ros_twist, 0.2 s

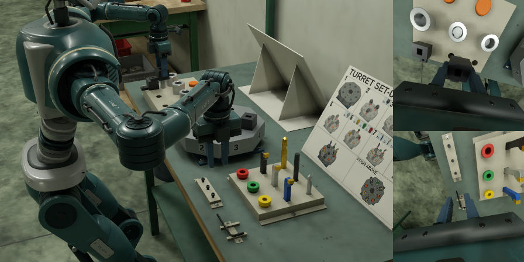R 326 -338 152, 0 0 -100, 100 -1 0, 26. L 369 318 155, 0 0 -100, 6 -100 0, 44. Base. Camera -49 -1308 798, 28 84 -47, 94 -34 -4

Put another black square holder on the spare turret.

right_twist: {linear: {x: 0.000, y: 0.000, z: 0.000}, angular: {x: 0.00, y: 0.00, z: 0.00}}
right_gripper: {position: 0.026}
left_twist: {linear: {x: 0.120, y: -0.183, z: 0.082}, angular: {x: -0.01, y: 0.00, z: 0.50}}
left_gripper: {position: 0.033}
cmd_vel: {linear: {x: 0.000, y: 0.000}, angular: {z: 0.00}}
